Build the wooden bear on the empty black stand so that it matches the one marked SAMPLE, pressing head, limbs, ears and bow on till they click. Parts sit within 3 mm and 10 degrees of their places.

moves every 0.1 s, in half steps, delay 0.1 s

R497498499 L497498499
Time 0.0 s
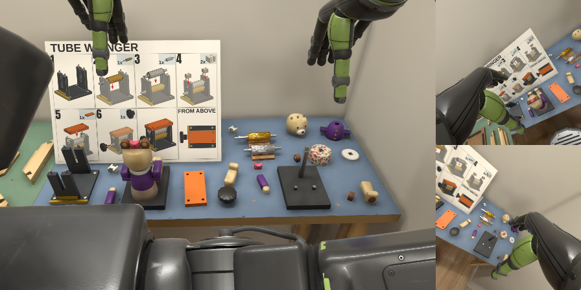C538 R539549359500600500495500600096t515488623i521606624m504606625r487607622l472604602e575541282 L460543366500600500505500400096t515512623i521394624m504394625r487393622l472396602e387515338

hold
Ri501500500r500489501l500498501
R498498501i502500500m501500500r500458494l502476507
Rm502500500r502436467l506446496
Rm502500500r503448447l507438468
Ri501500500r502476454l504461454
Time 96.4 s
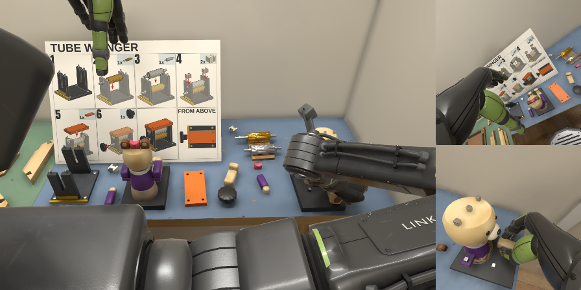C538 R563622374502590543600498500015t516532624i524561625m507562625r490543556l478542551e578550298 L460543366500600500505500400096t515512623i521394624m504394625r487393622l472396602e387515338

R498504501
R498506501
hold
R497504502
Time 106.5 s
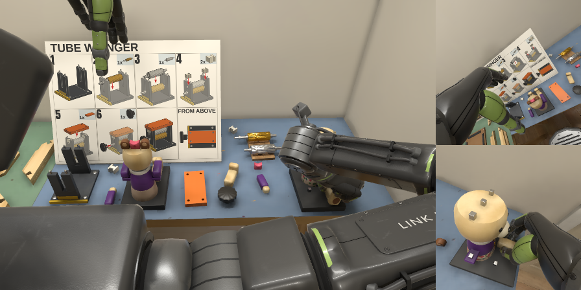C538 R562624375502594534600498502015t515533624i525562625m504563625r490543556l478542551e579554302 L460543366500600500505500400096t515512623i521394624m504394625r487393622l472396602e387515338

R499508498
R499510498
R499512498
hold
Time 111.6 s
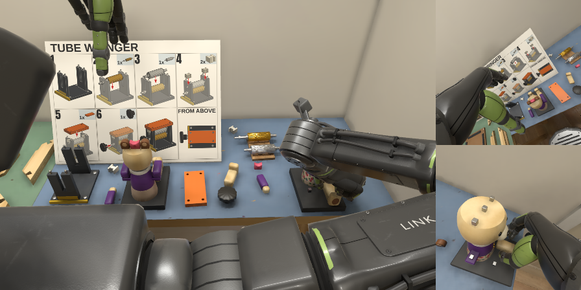C538 R562621375501594533600498502032t515524624i524570625m506571625r491541566l479539559e579553301 L460543366500600500505500400096t515512623i521394624m504394625r487393622l472396602e387515338

R488454479498484501500t500499500i500501500m500501500
R472458474497474502500
R450464473497468502500
R443474479498466501500
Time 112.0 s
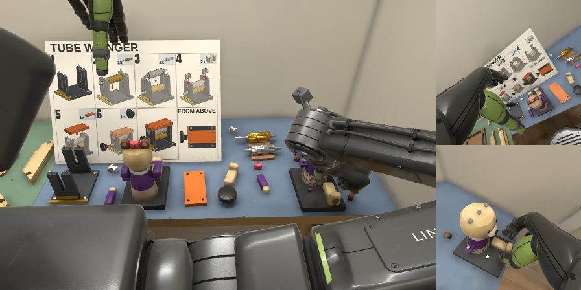C538 R557612370496595532599499516033t514523624i524571625m506571625r491541566l479539559e577546293 L460543366500600500505500400096t515512623i521394624m504394625r487393622l472396602e387515338

R449482487498466501500
R459486496498464501500
R464488502497464499500
R466490505497464499500
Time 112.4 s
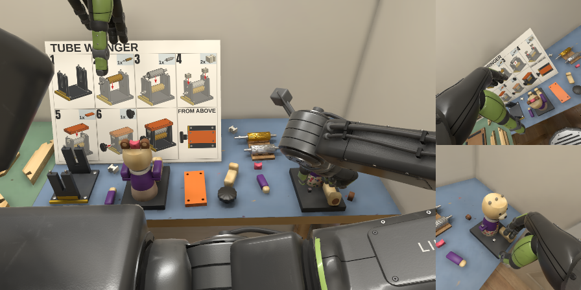C538 R547608368488595528591499542034t514523624i524571625m506571625r491541566l479539559e575541286 L460543366500600500505500400096t515512623i521394624m504394625r487393622l472396602e387515338

R469492506500464500500
R472492507500464500500
R473490508500464500500e493490483
R474490510500464500500e493490488
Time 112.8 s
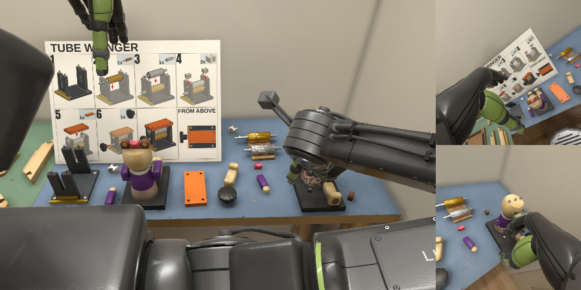C538 R540607369481595523576500565034t514523624i524571625m506571625r491541566l479539559e575540282 L460543366500600500505500400096t515512623i521394624m504394625r487393622l472396602e387515338

R475492512500466500500e497496490
R475494512500466500500e499500494
R476492514499464498500
R478492514499464498500
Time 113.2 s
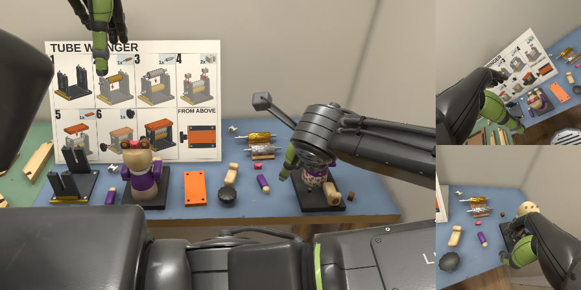C538 R535606371476596517557500582034t514523624i524571625m506571625r491541566l479539559e574539281 L460543366500600500505500400096t515512623i521394624m504394625r487393622l472396602e387515338

R478494514500464500500
R478494514500464500500
R476496515500464500500
R476496515500464500500
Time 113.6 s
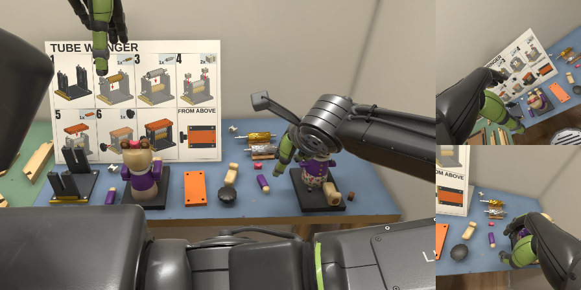C538 R531605373473596509532500595034t514523624i524571625m506571625r491541566l479539559e574539282 L460543366500600500505500400096t515512623i521394624m504394625r487393622l472396602e387515338

R477496513500464500500
R477496513501464497500
R477496513501464497500
R477498513500466500500
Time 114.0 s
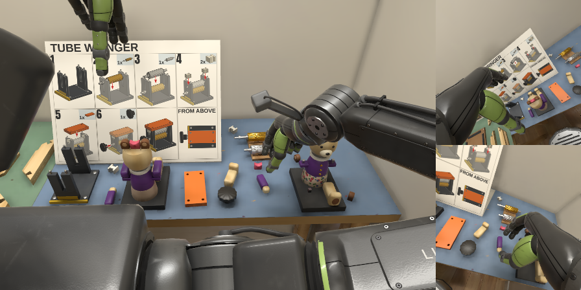C538 R526604376472596502505500600034t514523624i524571625m506571625r491541566l479539559e577544286 L460543366500600500505500400096t515512623i521394624m504394625r487393622l472396602e387515338

R477500513500466500500e514544529
R476500514500464500500e515554535
R474502515500464500500e514566542
R476502515500466500500e508544539
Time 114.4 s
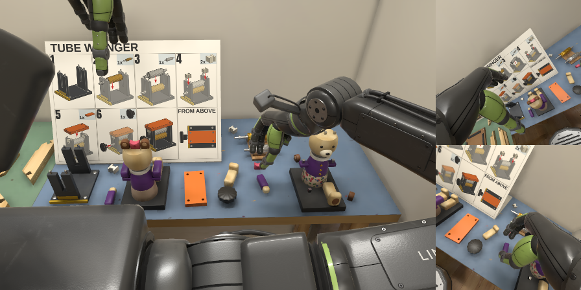C538 R521604378473596494479500598034t514523624i524571625m506571625r491541566l479539559e580554292 L460543366500600500505500400096t515512623i521394624m504394625r487393622l472396602e387515337

R480504513500468500500
R477504513500468500500
R476506514502466499500
R476510515502466499500
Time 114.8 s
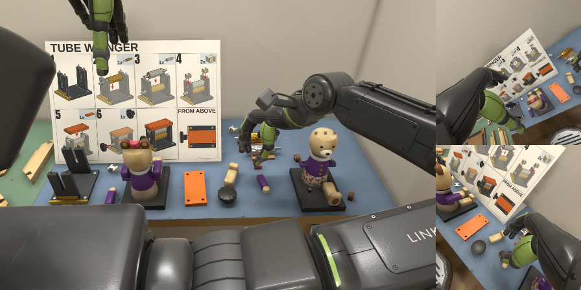C538 R517606381475596487455501589034t514523624i524571625m506571625r491541566l479539559e579555301 L460543366500600500505500400096t515512623i521394624m504394625r487393622l472396602e387515338

R476510515500466500500
R478510514500464500500
R479512512501464502500
R481512511501464502500
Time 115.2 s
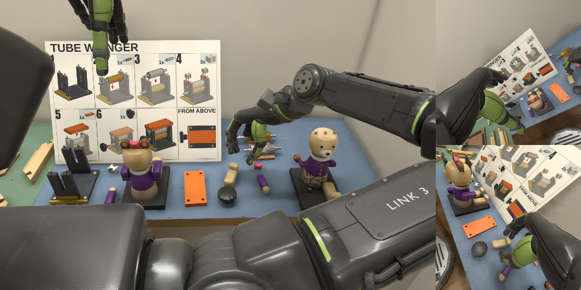C538 R512609384480596481433501574034t514523624i524571625m506571625r491541566l479539559e575549311 L460543366500600500505500400096t515512623i521394624m504394625r487393622l472396602e387515338

R482512508500464500500
R482514508500464500500
R483518507500466500500
R487524505500466500500
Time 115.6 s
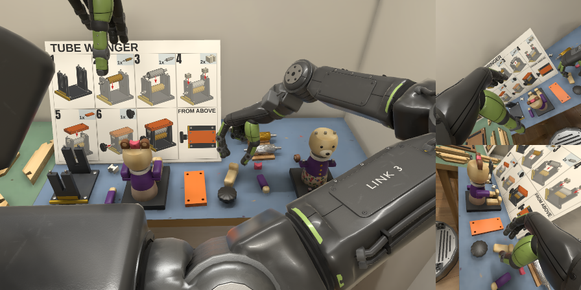C538 R509612386485596476415500553034t514523624i524571625m506571625r491541566l479539559e571549322 L460543366500600500505500400096t515512623i521394624m504394625r487393622l472396602e387515338

R488530502501468502500
R488530500501472502500
R491524500502480499500
R495512498502490499500e488498516
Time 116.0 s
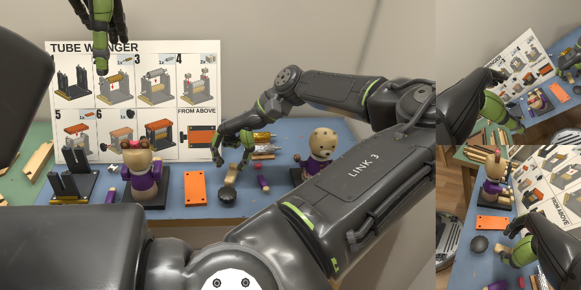C538 R507619387490596473406500533034t514523624i524571625m506571625r491541566l479539559e567551331 L460543366500600500505500400096t515512623i521394624m504394625r487393622l472396602e387515338

R497504499500496500500
R499498498
hold
hold
hold
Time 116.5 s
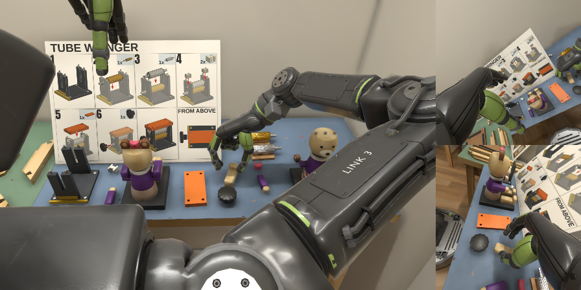C538 R507620387491596473405500530034t514523624i524571625m506571625r491541566l479539559e565551333 L460543366500600500505500400096t515512623i521394624m504394625r487393622l472396602e387515337

hold
R498498497
hold
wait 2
R499504498
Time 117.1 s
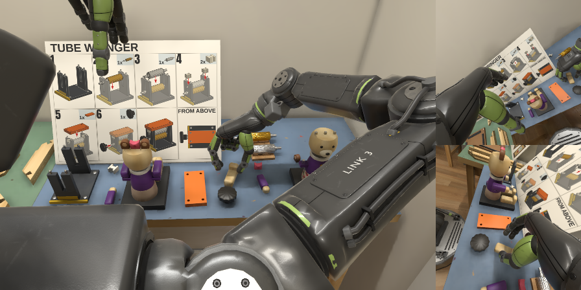C538 R507620387491596473405500530034t514523624i524571625m506571625r491541566l479539559e566551333 L460543366500600500505500400096t515512623i521394624m504394625r487393622l472396602e387515337

R502510499i500501500
R502516499t501504500i500499500m500498500r499500499
R502522499t501499500i500501500m501500500r499500500
R502526499t501505500i500497500m500497500r500500499
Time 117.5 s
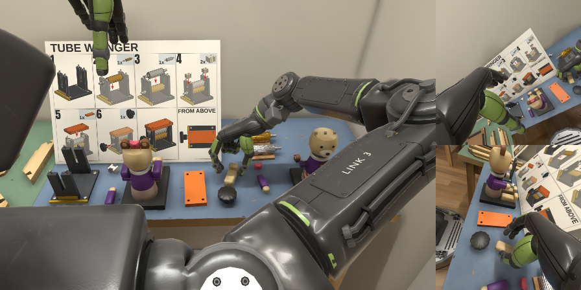C538 R507623387491596473405500530032t515524624i524571625m506571625r490541566l479539559e566552333 L460543366500600500505500400096t515512623i521394624m504394625r487393622l472396602e387515337

R501524497t500498500i500499500m500500501r500500501
R501516497m499500500
R501510497m500501500
R499504498
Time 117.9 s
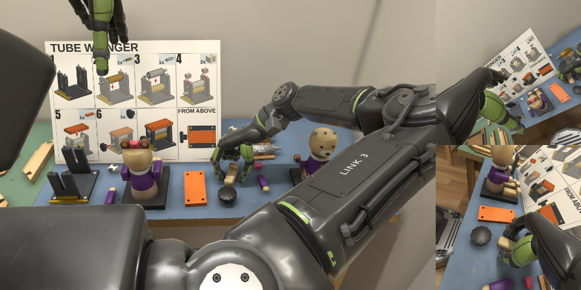C538 R508628387491596473405500530032t515524624i524570625m506570626r490541566l479539559e566554334 L460543366500600500505500400096t515512623i521394624m504394625r487393622l472396602e387515337

hold
hold
Rt500504501i500496501m500495500
hold
Rt500504500i500495500m500495500
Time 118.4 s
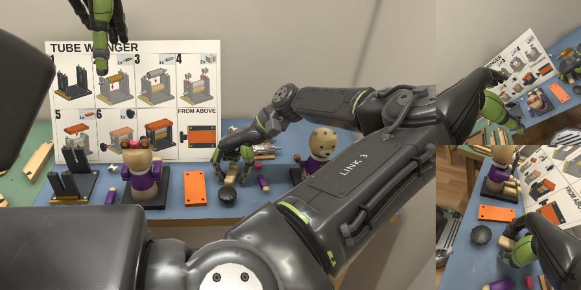C538 R508629387491596473405500530029t515524624i524569626m506568625r490541566l479539559e566554334 L460543366500600500505500400096t515512623i521394624m504394625r487393622l472396602e387515337

Rt500506500i500493500m500495500
Ri500493500m500495500
Rt500504500i500494500m500494500
Rt500505499i499496499m500497499r500500499
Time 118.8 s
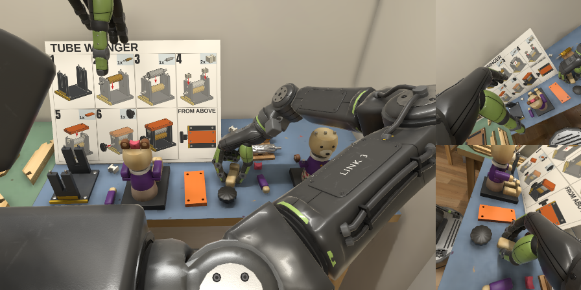C538 R508629387491596473405500530020t515528625i524562626m506563626r490541566l479539559e566554334 L460543366500600500505500400096t515512623i521394624m504394625r487393622l472396602e387515337

Rt502518494i498492496m500493496r500500497l500501498
Rt503529488i498487494m499488493l501500497
Rt503532487i498485494m499486493r500500497l501501497
Ri498483494m499485493r500500497l501501497
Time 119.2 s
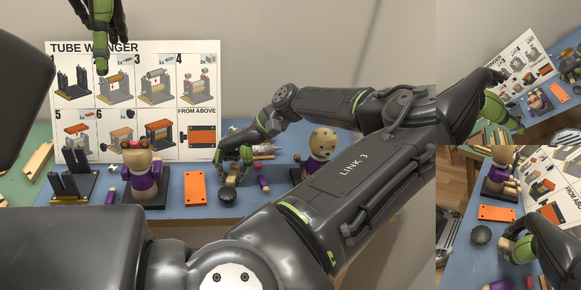C538 R508629387491596473405500530016t515531624i524562625m506562625r490540564l479539557e566554334 L460543366500600500505500400096t515512623i521394624m504394625r487393622l472396602e387515337

Rr500500497
Ri497484494r500500497l500500498
Rr500500497l500500498
hold
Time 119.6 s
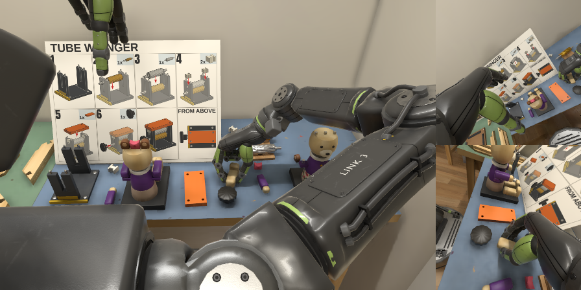C538 R508629387491596473405500530016t515530624i524561625m507562625r490540560l479540554e566554334 L460543366500600500505500400096t515512623i521394624m504394625r487393622l472396602e387515337

R498494497t504530487r500501497l500501498
R498480497
R498464497
R498452497502506499500r500501498l500501499
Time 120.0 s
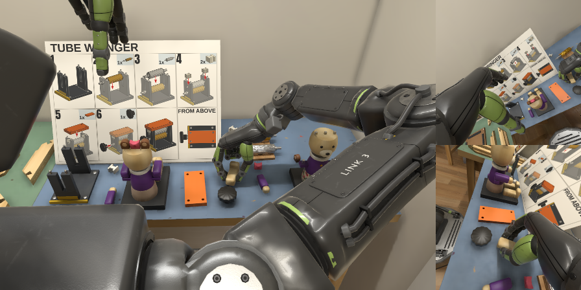C538 R508626387491596473405500530016t515531624i524561625m507562625r490541558l478541552e566554334 L460543366500600500505500400096t515512623i521394624m504394625r487393622l472396602e387515337

R500450496500512500500
R506456494500522500500
R514464492499530498500
R519472489499536498500
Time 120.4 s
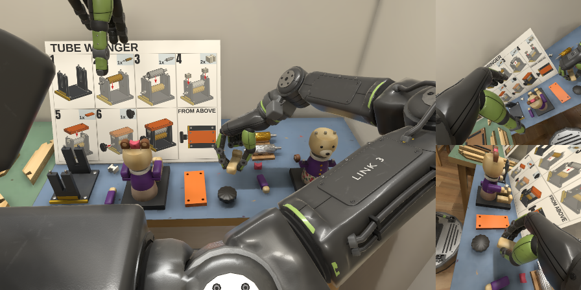C538 R509617386488596475409500542016t515531624i524561625m507562625r490542556l478542551e568550328 L460543366500600500505500400096t515512623i521394624m504394625r487393622l472396602e387515337

R520478487500536500500
R519484485500536500500
R516488484500536500500
R517492486502534499500e518506451
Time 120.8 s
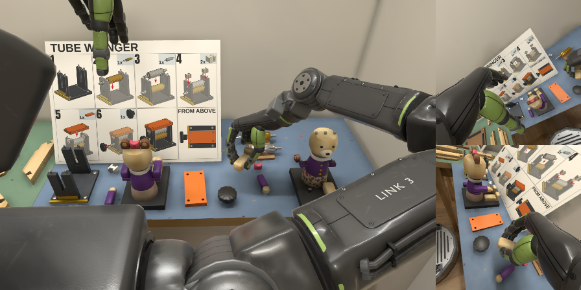C538 R513613384482596479424500565016t515531624i524561625m507562625r490542556l478542551e574550317 L461543366500600500505500400096t515512623i521394624m504394625r487393622l472396602e387515337

R517492486501534497500
R517492486499536498500
R516494484500536500500
R518496483500536500500
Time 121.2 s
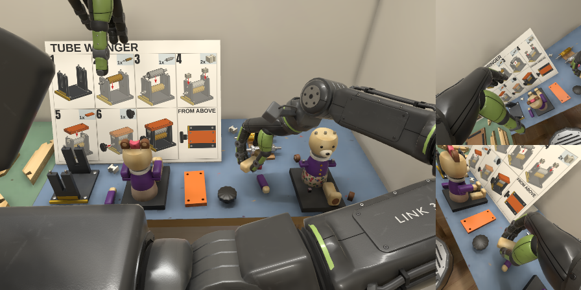C538 R517612381478596484444500583016t515531624i524561625m507562625r490542556l478542551e578552306 L460543366500600500505500400096t515512623i521394624m504394625r487393622l472396602e387515338

R518496483500536500500
R515496485499536498500
R513494486499534498500t505530488r499501500
R517494486499536498500
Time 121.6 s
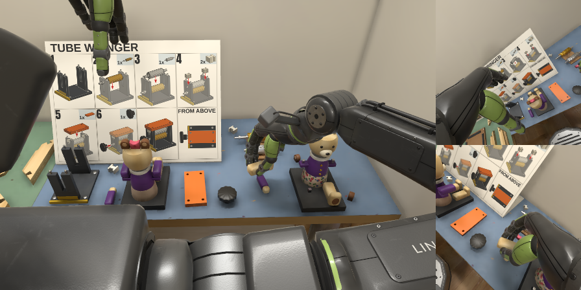C538 R521612378474596491468500595016t515531624i524561625m507562625r490542556l478542551e580557297 L461543366500600500505500400096t515512623i521394624m504394625r487393622l472396602e387515338

R519496485500536500500
R517496486500536500500
R516496487500536500500
R515498490500536500500
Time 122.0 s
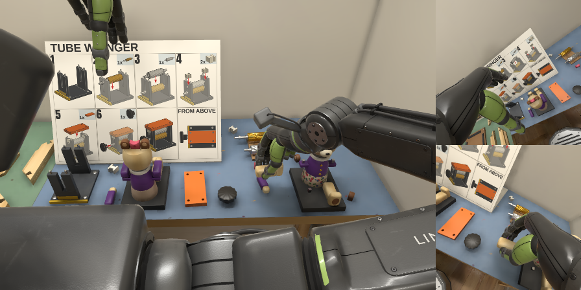C538 R525611376473596499495500600016t516530624i524561625m507562625r489543556l478542551e577544290 L460543366500600500505500400096t515512623i521394624m504394625r487393622l472396602e387515338

R515498490500536500500
R515498490500536500500
R514498492500536500500e495492491
R514500492500536500500
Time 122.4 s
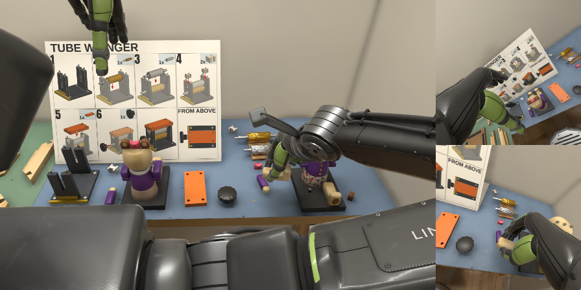C538 R529611374473596506522500598016t516530624i524561625m507562625r489543556l478542551e573536286 L460543366500600500505500400096t515512623i521394624m504394625r487393622l472396602e387515338

R514502492500536500500
R511502491500536500500
R510502492500536500500
R510502494500536500500
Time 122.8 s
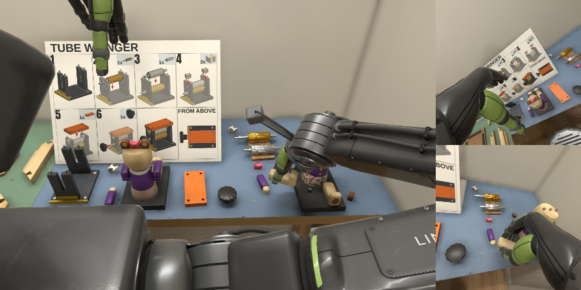C538 R532612372476596513547500588016t516530624i524561625m507562625r489543556l478542551e574538286 L461543366500600500505500400096t515512623i521394624m504394625r487393622l472396602e387515337

R512502493500536500500
R512502493500536500500
R512504493500536500500e505510522
R513506495500536500500
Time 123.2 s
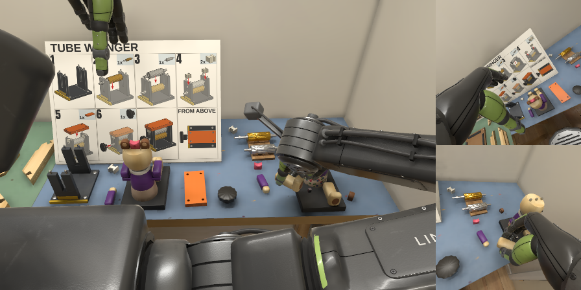C538 R535612371480596520569500572016t516530624i524561625m507562625r489543556l478542551e576541289 L460543366500600500505500400096t515512623i521394624m504394625r487393622l472396602e387515337

R514504497500536500500
R514506497500536500500
R517508497500536500500
R520508498500536500500m499486494
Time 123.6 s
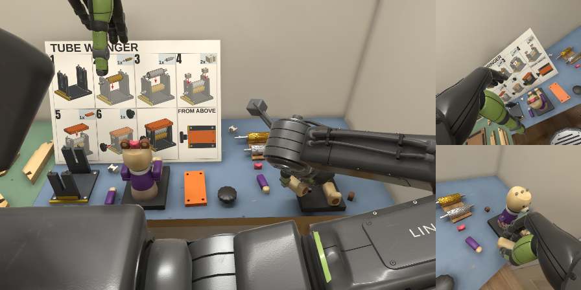C538 R539614371485596525586500551016t516530624i524561625m507562625r489543556l478542551e577545295 L460543366500600500505500400096t515512623i521394624m504394625r487393622l472396602e387515338

R520508498500536500500
R523510501500536500500
R528512505497534499500
R531516510497532499500
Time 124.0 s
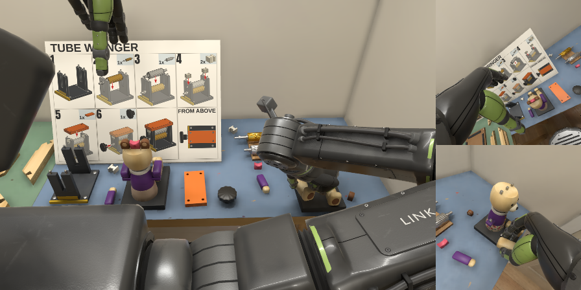C538 R545617371492596528597500526016t516530624i524561625m507562625r489543556l478542551e577547301 L460543366500600500505500400096t515512623i521394624m504394625r487393622l472396602e387515338

R531518515499530498500
R525514511499524498500
R516508507500516500500
R506502503
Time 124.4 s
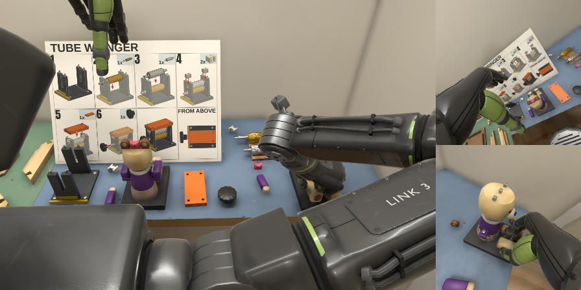C538 R551620374499596528600500506016t516530624i524561625m507562625r489543556l478542551e575545308 L460543366500600500505500400096t515512623i521394624m504394625r487393622l472396602e387515337

R500500500500502500500
hold
hold
R498498501
R497500502
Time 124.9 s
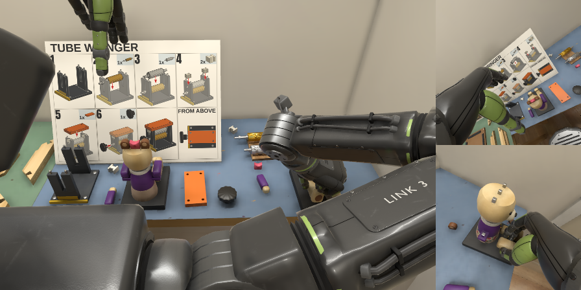C538 R552621374499596528600500504016t516530624i524561625m507562625r489543556l478542551e574545309 L460543366500600500505500400096t515512623i521394624m504394625r487393622l472396602e387515338

R497502502
R497502502
hold
hold
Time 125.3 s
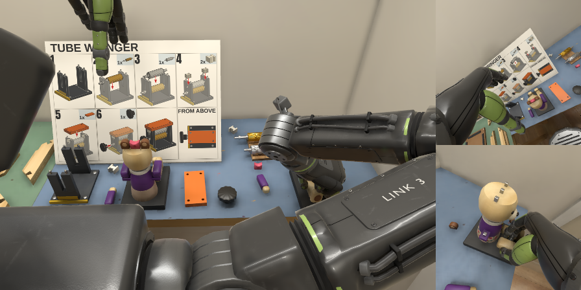C538 R551622375499596528600500504016t516530624i524561625m507562625r489543556l478542551e574545310 L460543366500600500505500400096t515512623i521394624m504394625r487393622l472396602e387515338

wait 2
R500498500
R500500500t503531487
hold
R497502499
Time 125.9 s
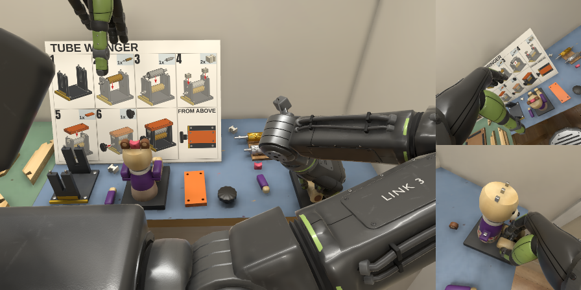C538 R552622375499596528600500504016t516530624i524561625m507562625r489543556l478542551e574545311 L460543366500600500505500400096t515512623i521394624m504394625r487393622l472396602e387515338

R497502499
R497502499
hold
R497500499
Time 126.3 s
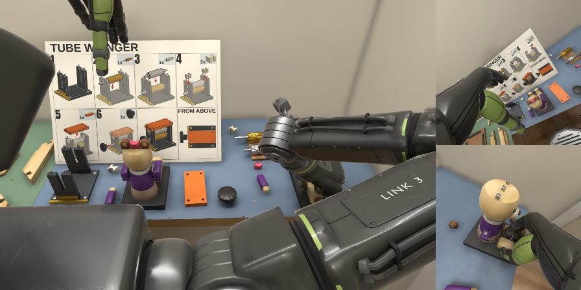C538 R552623375499596528600500504016t515531624i524561625m507562625r489543556l478542551e574545311 L460543366500600500505500400096t515512623i521394624m504394625r487393622l472396602e387515338

R497502499
R497504499
hold
R497498499
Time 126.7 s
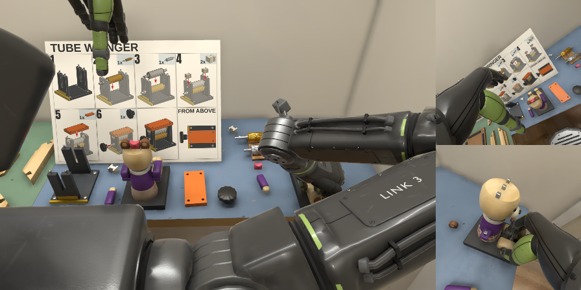C538 R552623375499596528600500504016t515531624i524561625m507562625r489543556l478542551e574545311 L460543366500600500505500400096t515512623i521394624m504394625r487393622l472396602e387515338

hold
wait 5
R497502499
R497508499
R497510499
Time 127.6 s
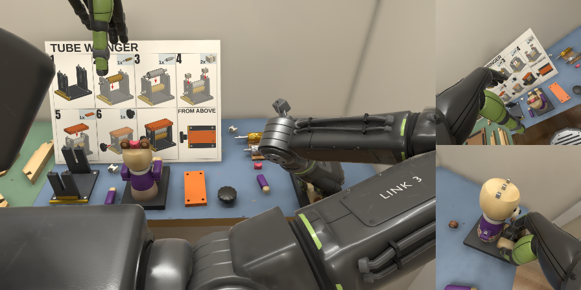C538 R552623375499596528600500504016t515531624i524561625m507562625r489543556l478542551e574545312 L460543366500600500505500400096t515512623i521394624m504394625r487393622l472396602e387515338

R498510501
R498510501
R498512501
hold
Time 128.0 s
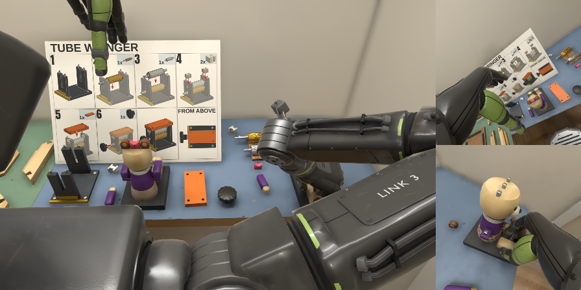C538 R552624375500596528600499504016t516531624i524561625m507562625r489543556l478542551e573545312 L460543366500600500505500400096t515512623i521394624m504394625r487393622l472396602e387515338

hold
R500512500
hold
R498514501
hold
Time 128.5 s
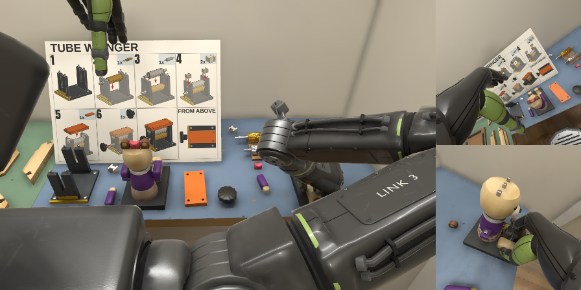C538 R552624375501596528600498504016t516530624i524561625m507561625r489543556l478542551e573545312 L460543366500600500505500400096t515512623i521394624m504394625r487393622l472396602e387515338

hold
R500510500
R500508500
R500506500
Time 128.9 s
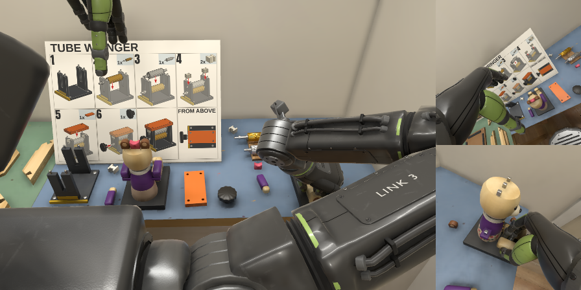C538 R552624375501596528600498504016t516530624i524561625m507561625r489543556l478542551e573545313 L460543366500600500505500400096t515512623i521394624m504394625r487393622l472396602e387515338

R500504500t502524491i498488496m499490496
R499502498t501508498i499496499m500497499
R497502499t500499500i500501500m500501500
Rt500497500i500503500m500504500
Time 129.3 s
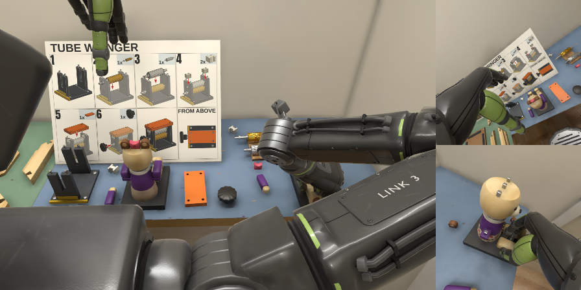C538 R552624375500596528600499504017t516529624i524562626m507561625r489543556l478542551e574545312 L460543366500600500505500400096t515512623i521394624m504394625r487393622l472396602e387515338

Rt499497500i500503500
R498500501
Rm500504501
Rm500504501
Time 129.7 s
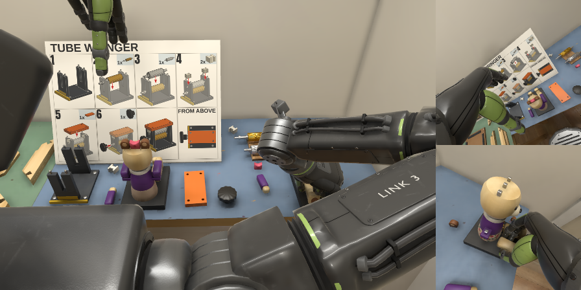C538 R551624375499596528600499504022t516526624i524565626m507562624r489543556l478542551e574545312 L460543366500600500505500400096t515512623i521394624m504394625r487393622l472396602e387515338

Rm500505501
hold
Rm500506502
hold
R500496500m501507502
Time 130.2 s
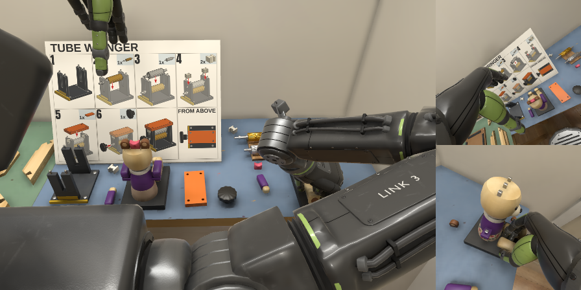C538 R551624375499596528600500504023t515526624i524565626m507563624r489543556l478542551e574545312 L460543366500600500505500400096t515512623i521394624m504394625r487393622l472396602e387515338

R500494500
R501494502
R501494502
Rm500505501
